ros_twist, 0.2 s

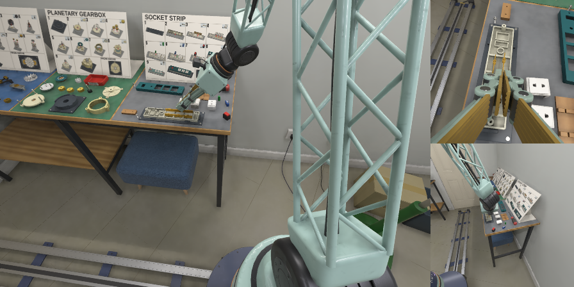R 711 111 57, 29 59 -75, 90 -43 0, 1. Base. Camera 53 186 591, 61 -20 -77, -32 -95 0

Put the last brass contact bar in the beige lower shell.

twist: {linear: {x: -0.001, y: 0.001, z: -0.005}, angular: {x: 0.00, y: 0.00, z: 0.00}}
gripper: {position: 0.000}
cmd_vel: {linear: {x: 0.000, y: 0.000}, angular: {z: 0.00}}
